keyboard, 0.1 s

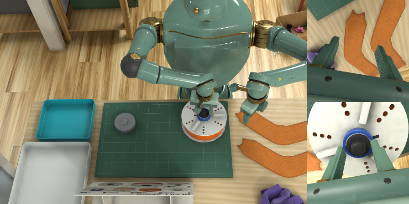R 94 1456 892, 0 100 0, -98 0 19, 46. L 265 1315 781, 0 100 0, 66 0 75, 64. Base. Camera 1571, -7 83 55, 100 9 0

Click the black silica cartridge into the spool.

R> r6 s1
